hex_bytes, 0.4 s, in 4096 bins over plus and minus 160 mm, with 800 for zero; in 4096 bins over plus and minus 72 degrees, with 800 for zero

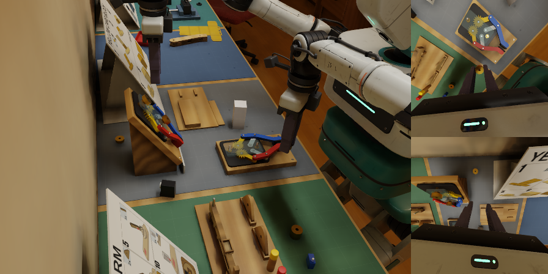R -109 496 857, 0 100 0, -6 0 100, 40. L 230 583 694, 0 100 -1, 52 1 85, 24. Base. Camera 700, 3 64 77, 100 -5 0

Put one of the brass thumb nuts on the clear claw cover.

800800800800800800B06AD194E7FD80180C7A8FF5800800800
